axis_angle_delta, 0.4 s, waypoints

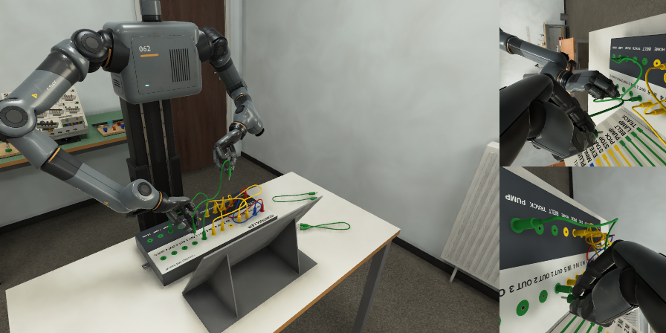R 381 -88 123, 54 32 -78, -54 84 -3, 4, tips 17 35 124, 24 55 125, 6 56 125, -14 43 58. L 351 86 270, 70 -26 -67, 35 94 0, 0, tips 18 -37 123, 24 -49 124, 6 -57 126, -14 -43 57. Base. Camera 1104 -448 763, -68 57 -46, 63 77 2

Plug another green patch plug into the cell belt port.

right position: 0.0 0.1 -2.4; rotation: -0.46 -0.05 -0.89 0.1; gripper: 0.0; thumb: 0.0 0.9 -0.3; index: 0.0 -0.3 -0.1; middle: 0.0 -0.5 -0.2; ring: 0.0 -0.1 0.0
left position: -0.5 0.1 -0.6; rotation: 0.21 0.96 -0.21 0.1; thumb: 0.0 -0.8 -0.2; index: 0.0 0.1 -0.1; middle: 0.0 0.6 -0.3; ring: 0.0 0.0 0.0
base: 0.0 0.0 0.0
